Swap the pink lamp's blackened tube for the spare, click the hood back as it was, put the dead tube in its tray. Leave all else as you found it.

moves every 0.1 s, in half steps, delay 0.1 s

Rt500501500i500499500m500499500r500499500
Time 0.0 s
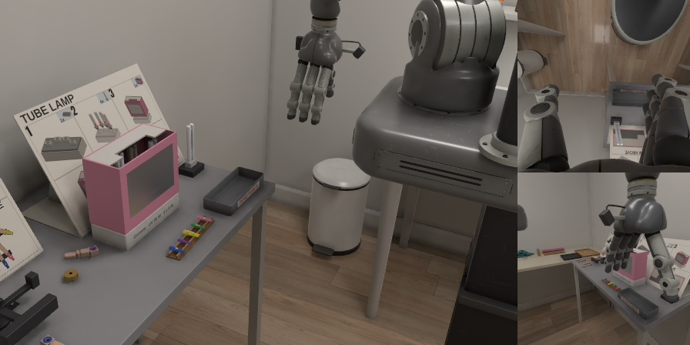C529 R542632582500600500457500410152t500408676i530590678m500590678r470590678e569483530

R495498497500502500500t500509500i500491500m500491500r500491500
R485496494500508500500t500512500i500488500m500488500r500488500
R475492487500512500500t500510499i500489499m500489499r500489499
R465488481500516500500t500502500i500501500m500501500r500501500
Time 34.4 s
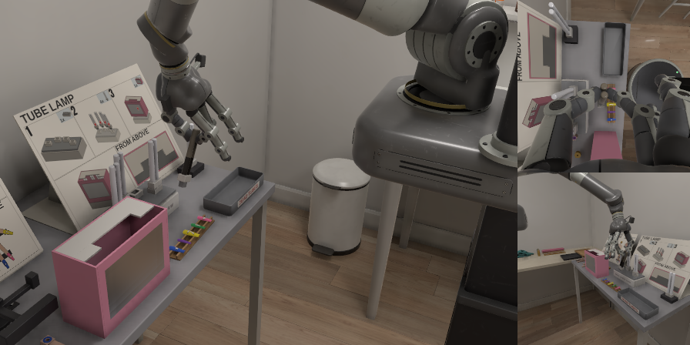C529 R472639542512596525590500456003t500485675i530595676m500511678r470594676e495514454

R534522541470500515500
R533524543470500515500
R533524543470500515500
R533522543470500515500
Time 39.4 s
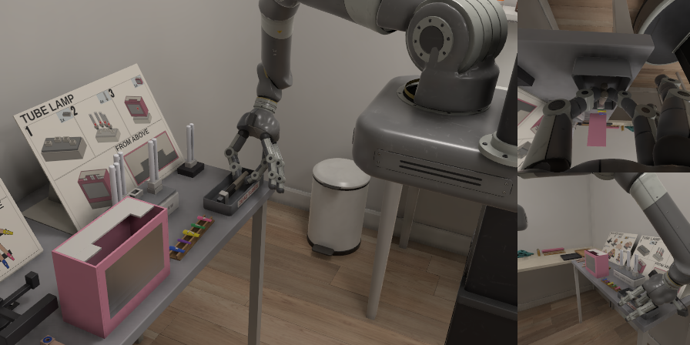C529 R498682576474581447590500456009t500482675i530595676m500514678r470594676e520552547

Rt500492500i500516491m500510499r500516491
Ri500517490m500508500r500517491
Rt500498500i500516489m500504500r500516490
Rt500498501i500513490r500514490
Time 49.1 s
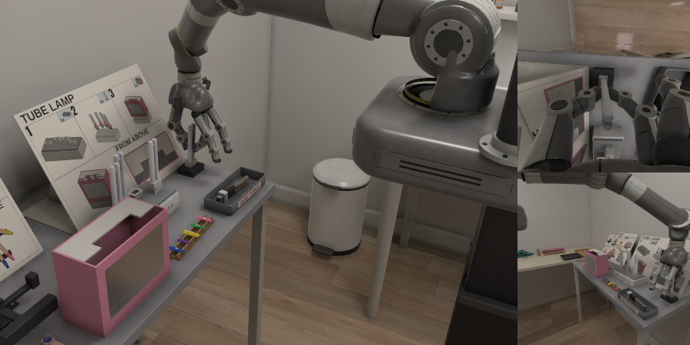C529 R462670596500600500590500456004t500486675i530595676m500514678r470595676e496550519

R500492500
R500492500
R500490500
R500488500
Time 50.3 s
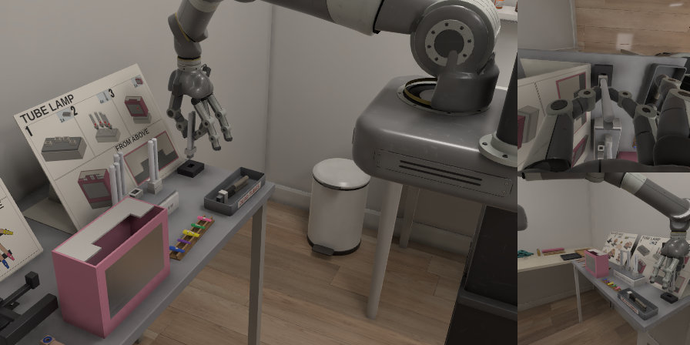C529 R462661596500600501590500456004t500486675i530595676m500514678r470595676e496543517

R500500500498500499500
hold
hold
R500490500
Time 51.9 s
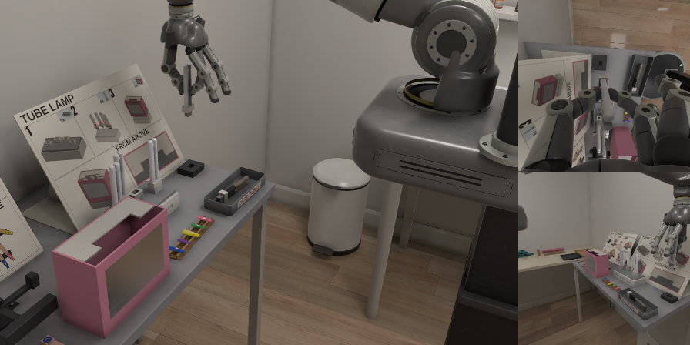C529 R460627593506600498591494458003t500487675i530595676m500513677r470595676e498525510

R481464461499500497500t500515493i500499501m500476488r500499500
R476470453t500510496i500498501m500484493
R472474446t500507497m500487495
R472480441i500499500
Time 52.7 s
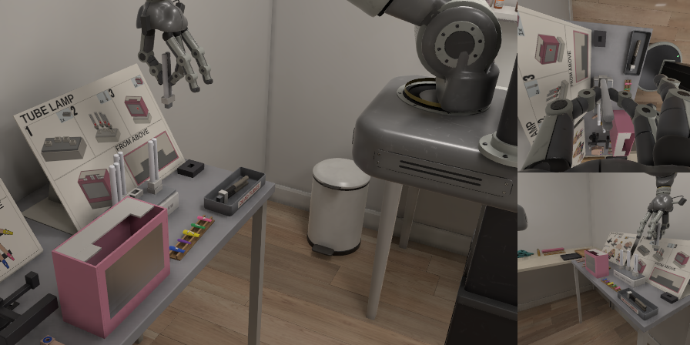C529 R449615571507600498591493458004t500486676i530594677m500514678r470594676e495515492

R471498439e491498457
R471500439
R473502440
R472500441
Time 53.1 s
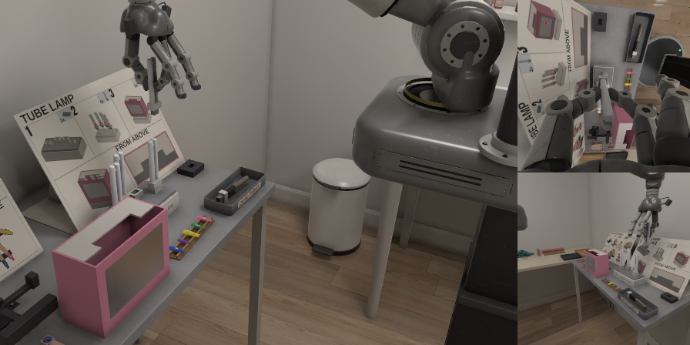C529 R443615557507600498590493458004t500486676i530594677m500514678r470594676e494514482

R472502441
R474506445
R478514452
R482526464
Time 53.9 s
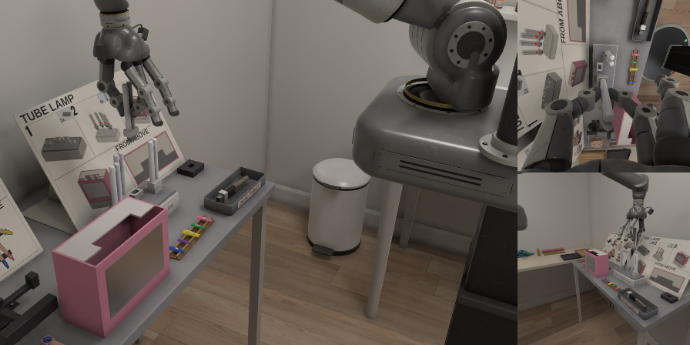C529 R435626539507600498590492458004t500486676i530594677m500514678r470594676e490520473

R499568502499500502500t500511496m500482492
R499568502t500513495m500480491
R500566500t500514494m500477489
R500556500t500516493m500474487
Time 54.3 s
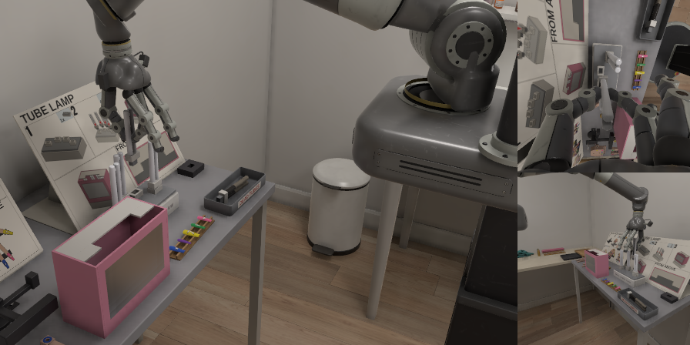C529 R435641539507600497590492458004t500486676i530594677m500513678r470595676e487529475

R502544501t500517492m500472485
R503534499
R501524498t500512494i500499500m500479490r500499500
R500512500t500507497m500487494
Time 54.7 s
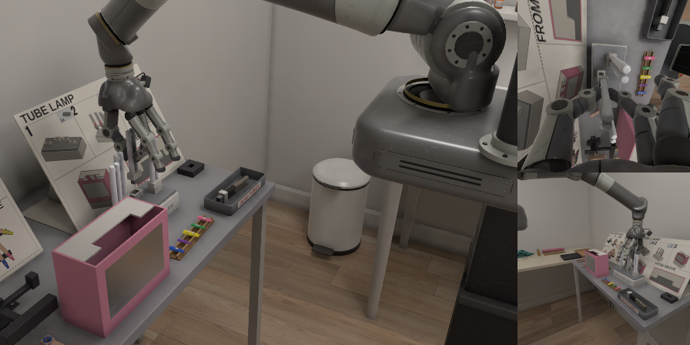C529 R435651539507600497591492458003t500487676i530594677m500513677r470595676e486533476

hold
hold
Ri500501500
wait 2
R500502500
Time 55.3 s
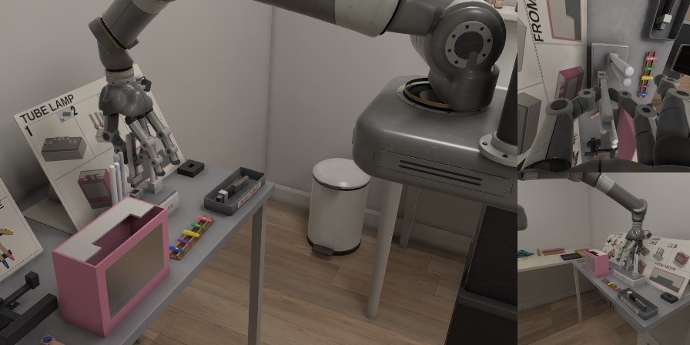C529 R435652539507600497591493458004t500486676i530594677m500513677r470594676e486534476

R500504500
R500508500
R502508501502498501500
R502508501
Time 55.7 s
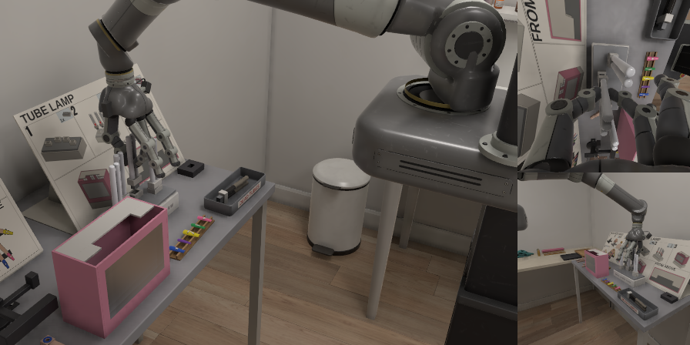C529 R435653540507600498591493459004t500486676i530594677m500513677r470594676e486534476

R501506498
R500508500
R500506500
R500504500502500501500
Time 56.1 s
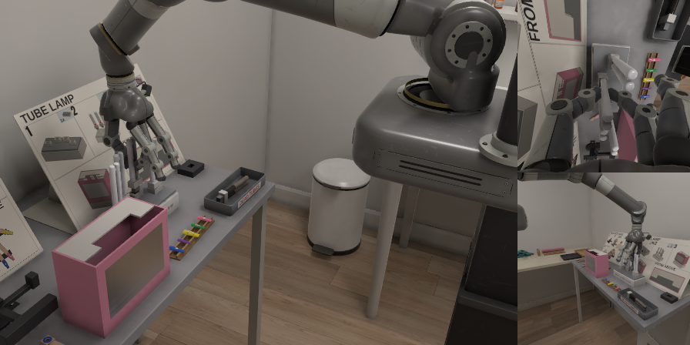C529 R435655539506600498591493459004t500486676i530594677m500513677r470594676e485535476

hold
hold
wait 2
R498500499
hold
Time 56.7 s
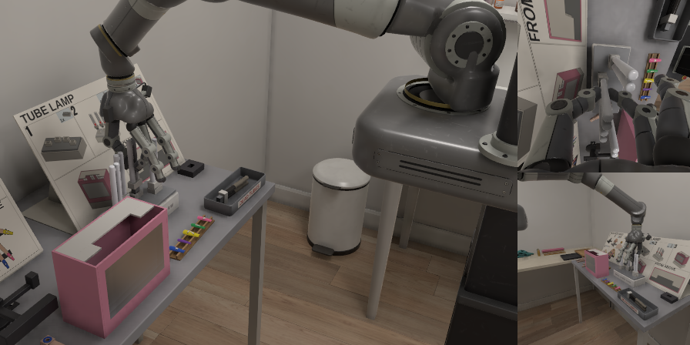C529 R435655539506600499591494459004t500486676i530594677m500513677r470594676e485535476

R499500502
R501502503
hold
R500504500
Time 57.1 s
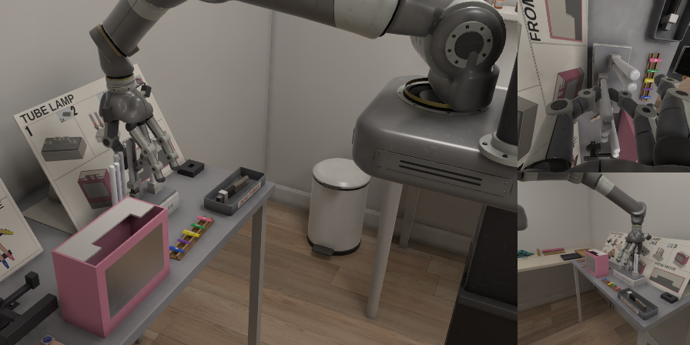C529 R435656540506600499591494459004t500486676i530594677m500513677r470594676e485536476

hold
R500504500
hold
R501504498
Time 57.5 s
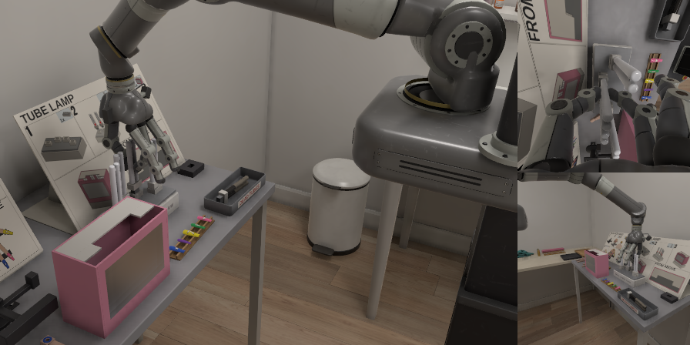C529 R434656539506600499591494459004t500486676i530594677m500513677r470594676e485536476

R501504498
R500504500
R500504500
R500504500
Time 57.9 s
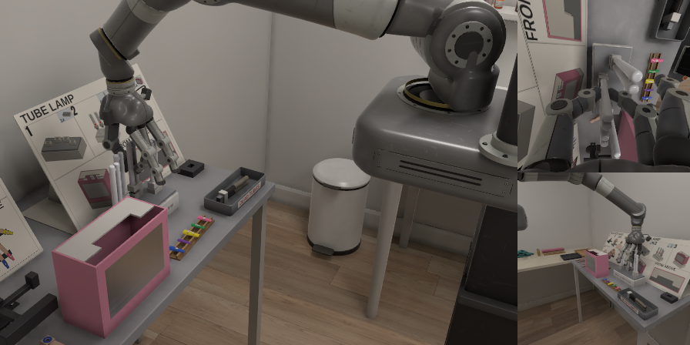C529 R434657539506600499591494459004t500486676i530594677m500513677r470594676e485537476

R500504500
R500504500
hold
R501502503
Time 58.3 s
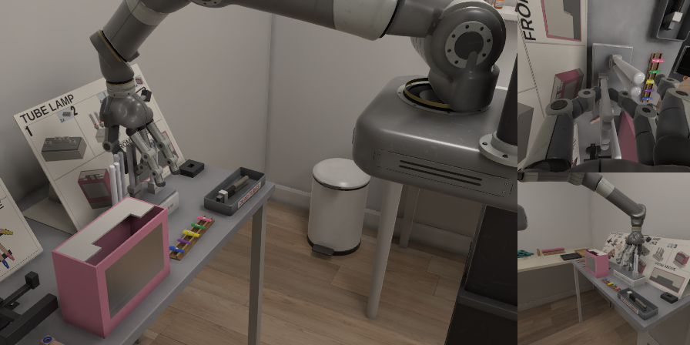C529 R434658539506600499591494459004t500486676i530594677m500513677r470594676e485537476

hold
R500502500
R500502500
R500504500
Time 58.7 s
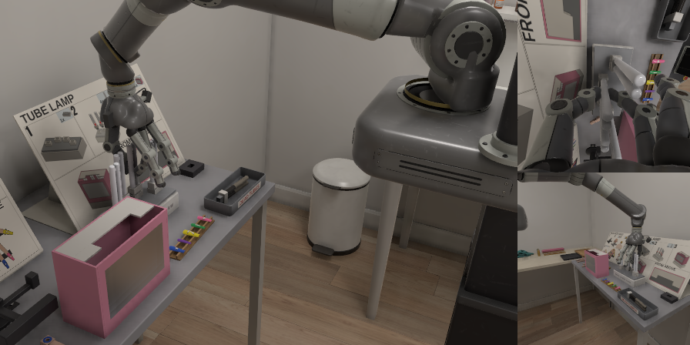C529 R434659540506600499591494459004t500486676i530594677m500513677r470594676e485538476

hold
R501504498t500509497m500486494r500501500
R500500500t500510496i500500499m500482492
hold
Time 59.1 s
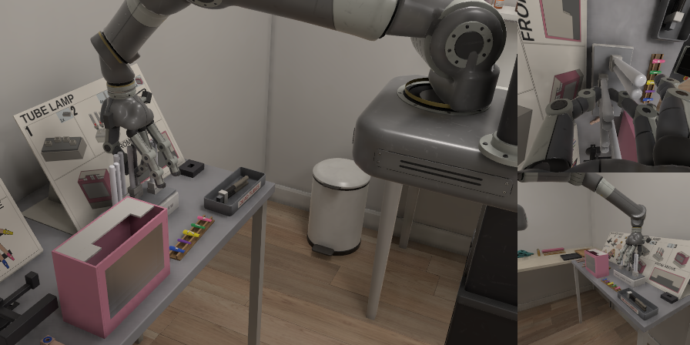C529 R435659539506600499591494459004t500486676i530594677m500514677r470595676e485538476

hold
Ri500501500
hold
hold
Rt500507497i500499501m500487494r500499500
R500498500i500499500
hold
Rr500501500
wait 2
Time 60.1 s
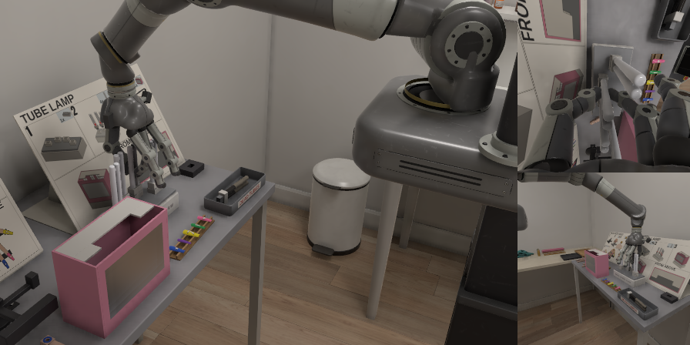C529 R435659539506600499591494459004t500486676i530595676m500514677r470595676e485538476

R500498500t500509496i500501500m500484493
Rt500507497m500486494
R500500500t500508497m500485494
Rt500510496m500482492
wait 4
Rm500483493
Rt500505498m500492497
R501498498t500499500m500501500
Rt500498500m500501500
Rt500497500m500503500
Rt500497500m500503500
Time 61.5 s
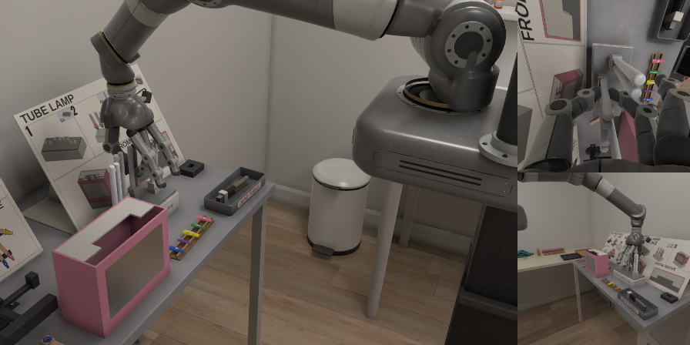C529 R435659539506600499591494459009t500484676i530595676m500516678r470595676e485538476

Rt500490500i500510495m500509500r500510495
Rt500486500i500519490m500511500r500517491
Ri500519488m500509500r500519489
Rt500493500i500514490r500515489
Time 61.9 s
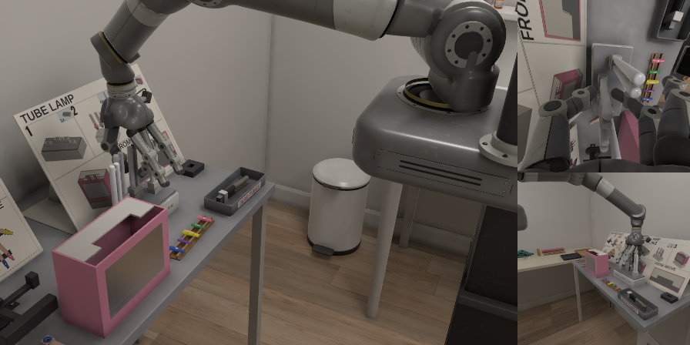C529 R435659539506600499591494459031t500472676i530613667m500526678r470611668e485537476

Rr500511492
Ri500507494m500501500r500509492
Rr500507495
hold
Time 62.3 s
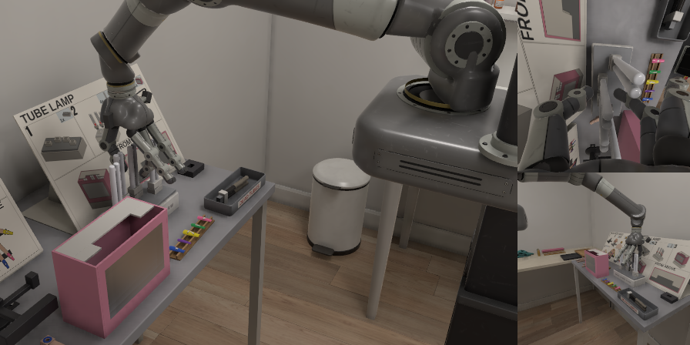C529 R435659539506600499591494459035t500469676i530614666m500528678r470622659e485538476

Ri500506495
Rr500501499
hold
Ri500506495
R502494501
R502486501
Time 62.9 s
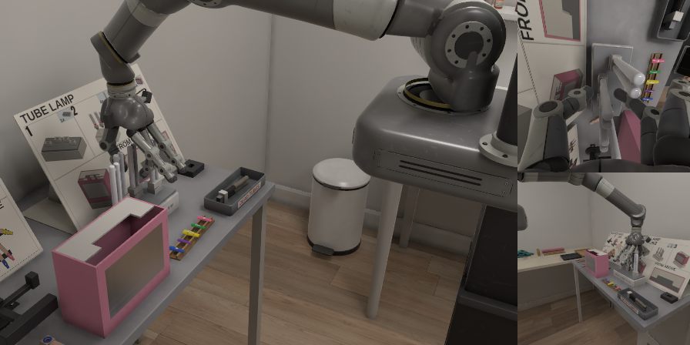C529 R435658539506600499591494459036t500469676i530618663m500528678r470624657e485537476

R500474500i500505496
R501466498i500505496
R501456498i500505496
R500446500i500504496
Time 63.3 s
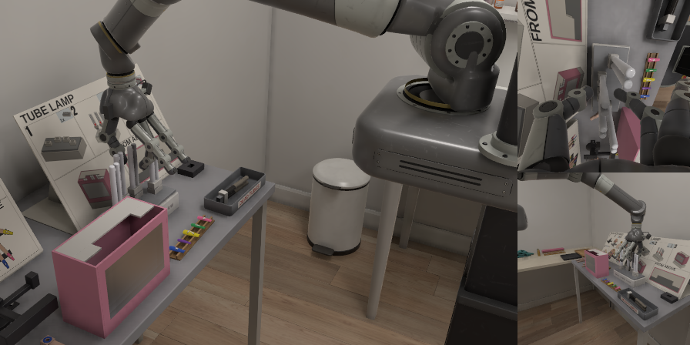C529 R435651539506600499591494459036t500469676i530622659m500528678r470624657e486532475

R502442501
R504442498i500503497
R503442495499502502500i500505496
R503444490501502503500
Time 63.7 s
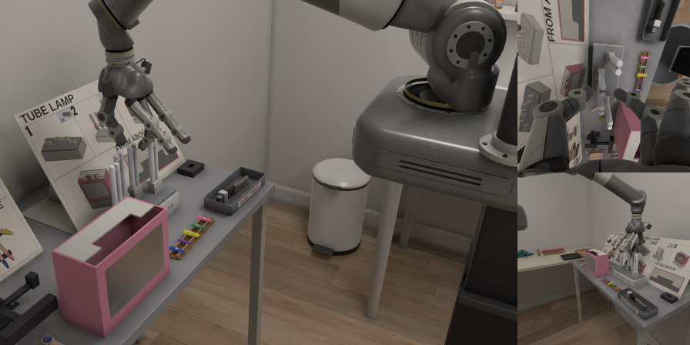C529 R435638539505600498591495458036t500469676i530623659m500528678r470624657e489523473

R504450486502502504500i500502498
R503460483500504504500
R504468486500504504500
R503476490501502503500
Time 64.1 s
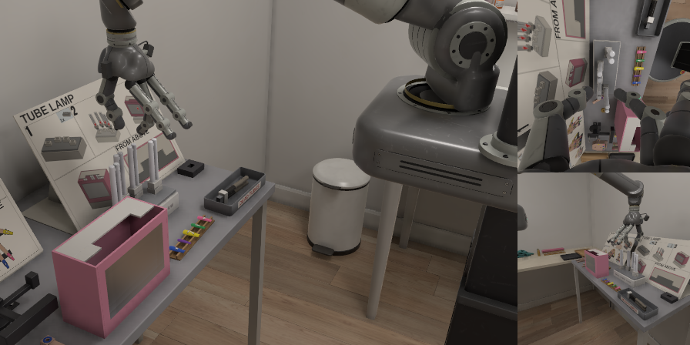C529 R436628535501600499590499456036t500469676i530625657m500528678r470624657e493515468

R503486495
R499494497500500500500
hold
hold
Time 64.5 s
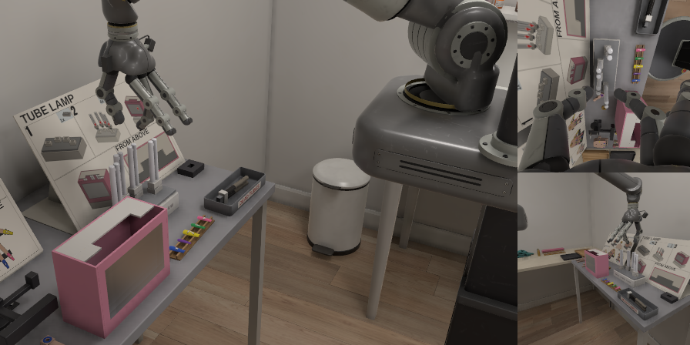C529 R436626535500600500590500456036t500469676i530625657m500528678r470624657e493514467

hold
Rt500496502i500498502m500504502r500498502
Rt500484505i500489509m500520505r500490509
Rt500462506i500479515m500536505r500478516
Rt500449501i500471518m500549500r500471518
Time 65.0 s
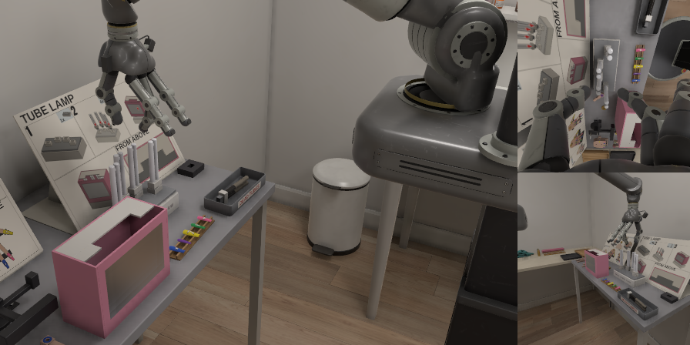C529 R436627535500600499590499456071t500454681i530614665m500548683r470615665e493514467

Rt500457496i500478512m500538496r500477512
Ri500486507m500524495r500486506
Rt500484494m500512496
Rt500490496i500497501r500498501
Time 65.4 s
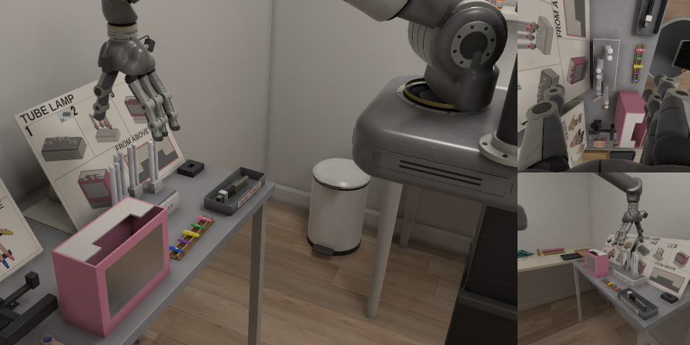C529 R436627535500600499590499456152t500412678i530592678m500587679r470591678e493514467

Rt500496498i500498500m500502499r500498500
R501500494t500507499i500490500m500492500r500490500
R502500485t500511500i500488500m500488500r500488500
R504498474t500511500i500489500m500489500r500489500
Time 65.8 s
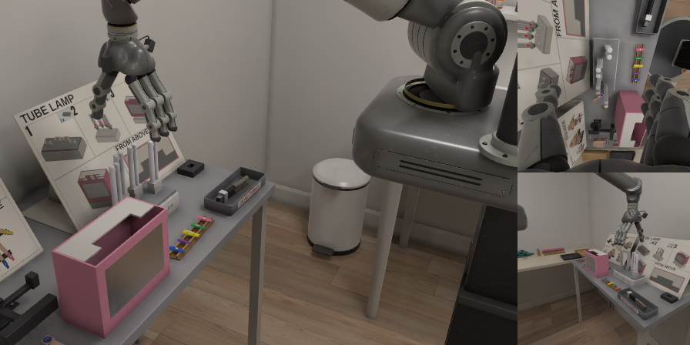C529 R436627533500600499590500456142t500415677i530581679m500581679r470581678e494513466

R504498465t500509499i500489499m500490499r500489499
R503496453t500507500i500496500m500496500r500496500
R503496441t500506500i500496500m500496500r500496500
R503498437t500498500r500498500
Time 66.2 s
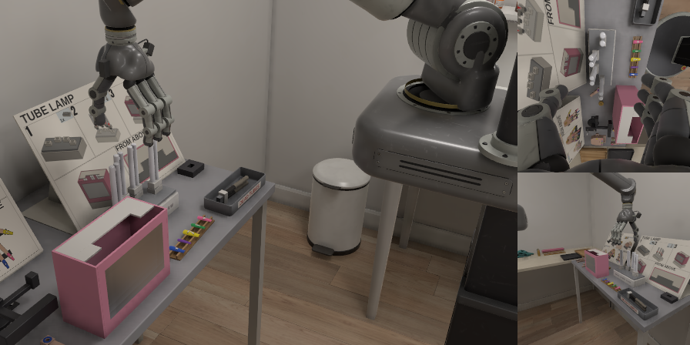C529 R437626523500600500590500456125t500425677i530573678m500573678r470573678e496510459

R503500437t500506502i500493501m500493501r500492501
R504500439t500502499i500499500m500499500r500499500
R505498440t500508500i500497500m500497500r500496500
R506498439t500500498i500502499m500502499r500503499
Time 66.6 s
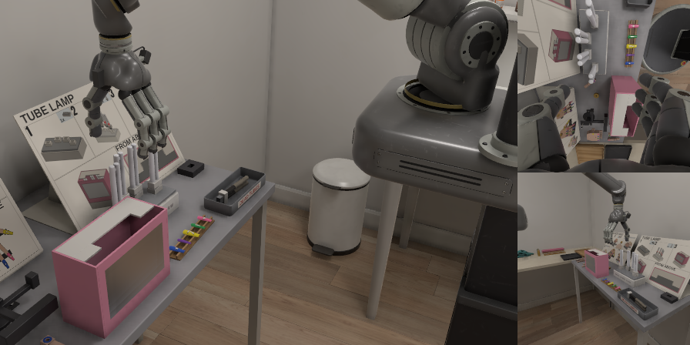C529 R438626509500600500590500456117t500428677i530569679m500569679r470568678e500507449

R507498437t500504500i500498500m500498500r500499500
R507498437t500498500i500502500m500502500r500503500
R507498437t500498500m500502500
R507500434
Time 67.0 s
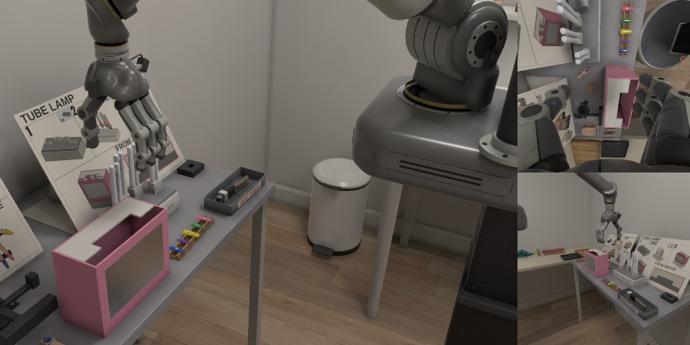C529 R440625495500600500590500456118t500429676i530570679m500570679r470570678e504505440

R504500435
R503500437
R505500438
R504506442
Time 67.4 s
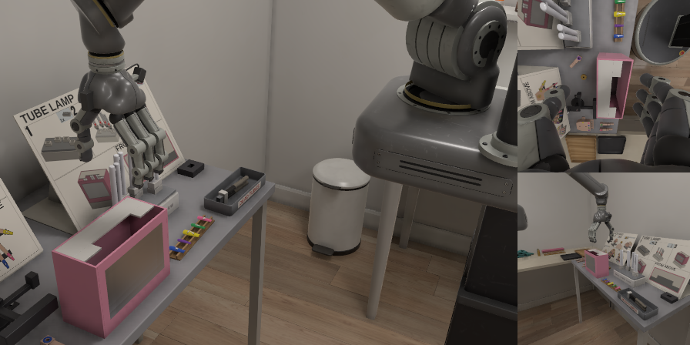C529 R441626480500600500590500456119t500428676i530570679m500570678r470570678e509504432

R503516448
R499530458
R501542468
R501552475
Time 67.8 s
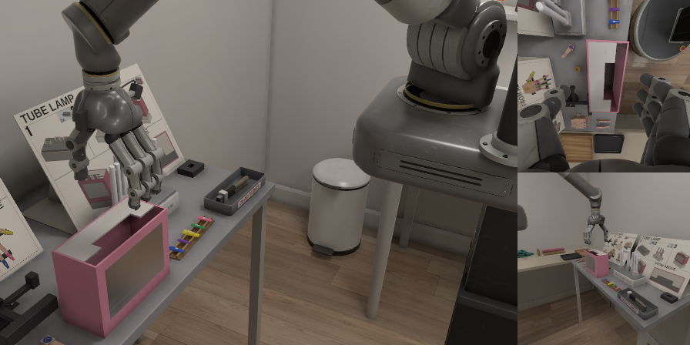C529 R441632470500600500590499456120t500428676i530570679m500570678r470570678e510507426

R501558482
R499560490
R497558493
R499554497
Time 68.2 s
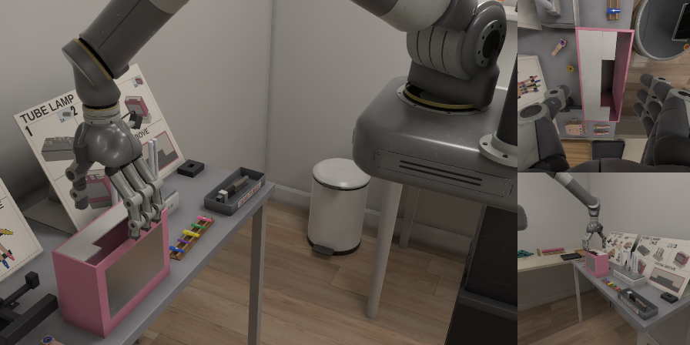C529 R441645467501600500590499456120t500428676i530570679m500570678r470570678e505515425

R503548499
R502538501
R500526500
R500514500
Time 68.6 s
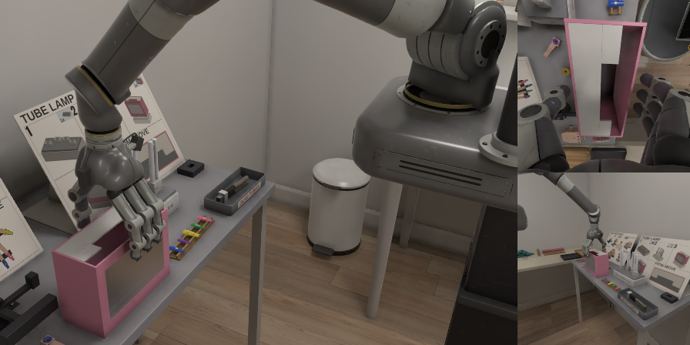C529 R441654467501600500590499456120t500428676i530570679m500570678r470570678e502521425

R500504500
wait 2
Rt500502500
Rt500506500i500496500m500496500r500495500
hold
Rt500503500m500496500r500495500
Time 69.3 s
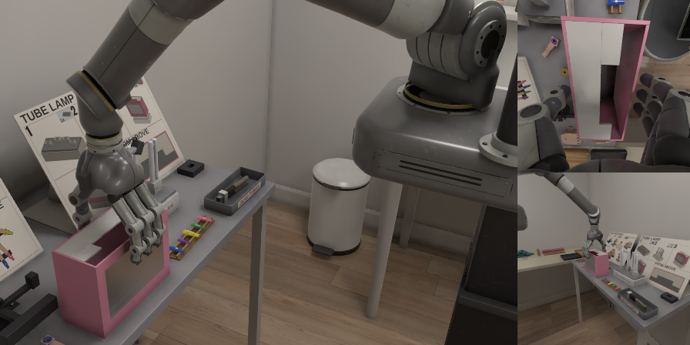C529 R441655467500600500590499456115t500431676i530568678m500569678r470568678e502521425

Rt500501500i500496500m500496500r500495500
Rt500501500i500496500m500496500r500495500
Rt500502500i500496500m500496500r500495500
Rt500503500i500496500m500496500r500495500
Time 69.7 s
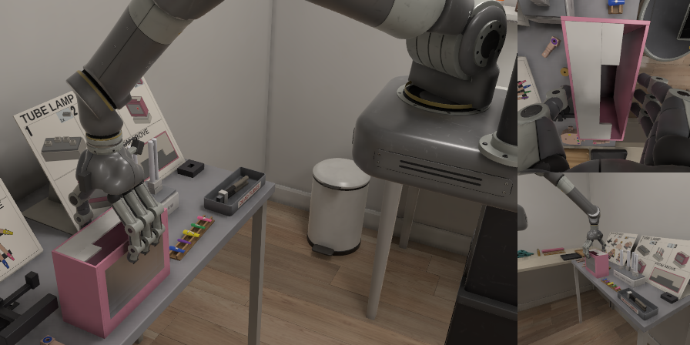C529 R441655467500600500590499456108t500433676i530564678m500564678r470562678e502521425

Rt500504500i500496500m500496500r500495500
Ri500496500m500496500r500495500
Rt500504500i500496500m500495500r500495500
Rt500504500i500496500m500495500r500495500
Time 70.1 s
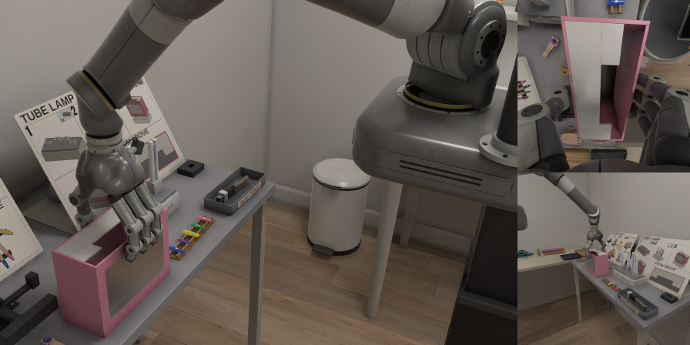C529 R441655467500600499590499456100t500436676i530559678m500559678r470556678e502521425

Rt500504500i500496500m500495500r500499500
Rt500501500i500496500m500495500r500501500
Rt500499500i500496500m500495500
Ri500495500m500501500
Rt500507500i500498500m500498500r500497500
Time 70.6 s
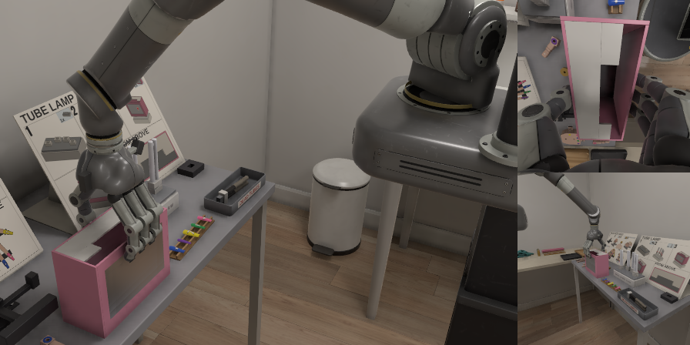C529 R441655467500600500590500456095t500437676i530554678m500555678r470556678e502521425

Rt500517500i500495500m500494500r500492500
Rt500525498i500490499m500488499r500488499
Rt500525498i500488499m500487499r500488499
Rt500526497i500487499m500486499r500486499
Rm500486499
Ri500487499
Rt500525498
R500492500
R502482501
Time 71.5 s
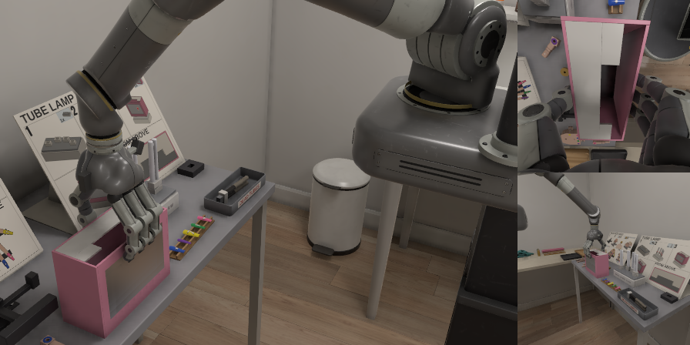C529 R441654467500600499590499456090t500441676i530554678m500554678r470554678e502521425

R502468501
R500456500
R500444500
R500434500
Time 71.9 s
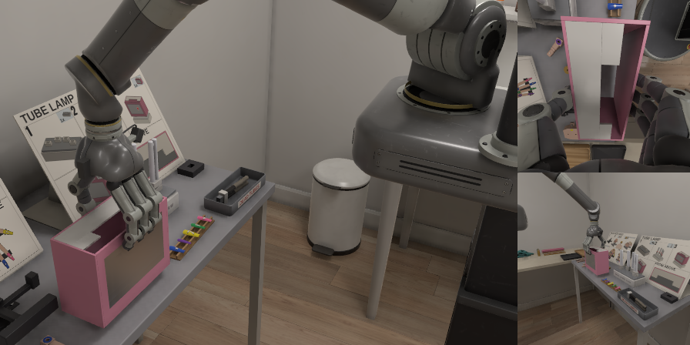C529 R441645467500600499590500456090t500441676i530554678m500554678r470554678e506515425

R502428501
R503426499
R502428501
R501428503
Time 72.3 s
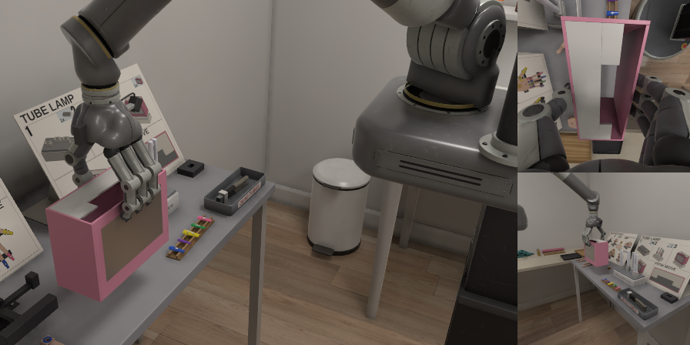C529 R441629467500600499590500456090t500441676i530554678m500554678r470554678e512505425

R500430504
R498430511
R498430515
R498430515
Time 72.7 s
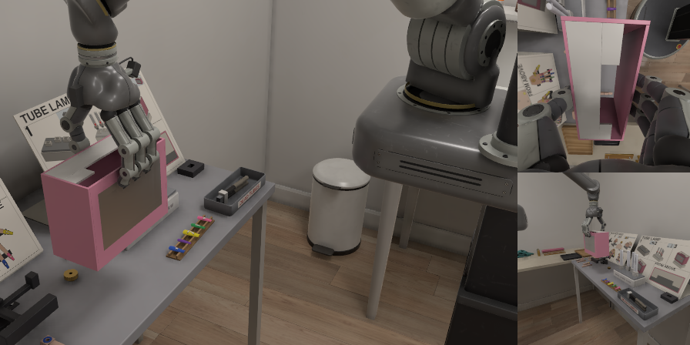C529 R441614469500600500590500456090t500441676i530554678m500554678r470554678e517498427

R498432515
R500432516
R498438522
R500446528498502499500
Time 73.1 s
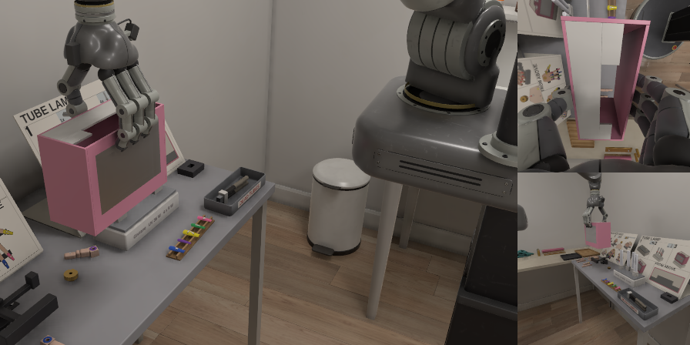C529 R441599473500600499590500456090t500441676i530554678m500554678r470554678e521492430

R499458541
R497472552
R497486563
R496492570
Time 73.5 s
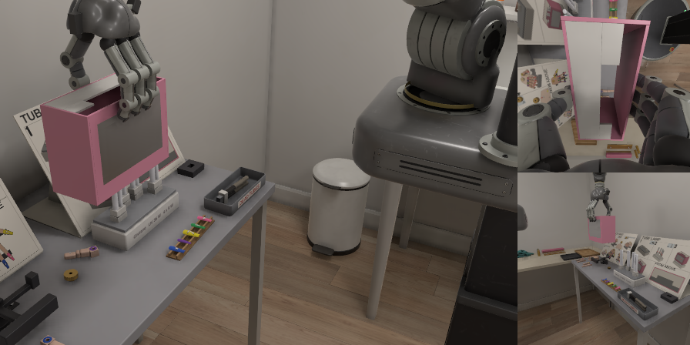C529 R440593484501600499589499455090t500441676i530554678m500554678r470554678e519490437

R497496572
R498498571
R499496569
R499496569
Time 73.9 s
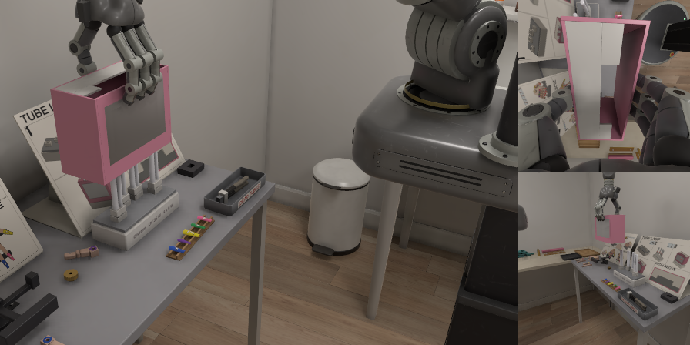C529 R439592500501600499589499455090t500441676i530554678m500554678r470554678e514491445

R496496570
R495496571
R497498572
R498496571501500503500
